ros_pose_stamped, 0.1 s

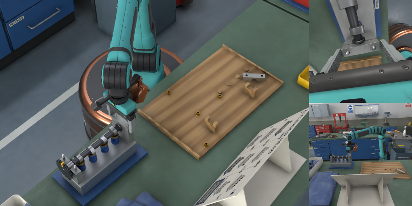R 294 -632 152, 0 0 -100, -94 33 0, 93. Camera 888 -1549 1533, -29 57 -77, 90 43 -2
pose: {position: {x: 0.2942, y: -0.6320, z: 0.1518}, orientation: {x: 0.577, y: -0.817, z: -0.001, w: 0.001}}
gripper: {position: 0.0926}

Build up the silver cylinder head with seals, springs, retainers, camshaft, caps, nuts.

pose: {position: {x: 0.3086, y: -0.6104, z: 0.1742}, orientation: {x: 0.580, y: -0.814, z: -0.002, w: 0.001}}
